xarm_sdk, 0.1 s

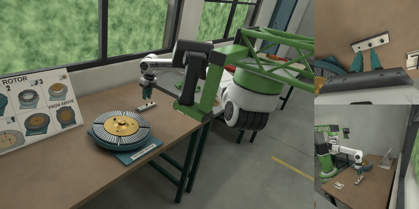R 952 -211 88, 0 1 -100, -16 -99 -1, 24. Base. Camera 169 664 700, 54 -68 -49, -73 -67 13
arm.set_servo_cartesian([952.3, -211.4, 87.8, -179.5, 0.2, -9.3])
arm.set_gripper_position(215)
base.move(0.0, 0.0, 0.0)

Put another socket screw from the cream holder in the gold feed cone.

arm.set_servo_cartesian([955.6, -225.1, 68.4, -180.1, 0.0, -6.6])
base.move(0.1, 0.1, 0.0)
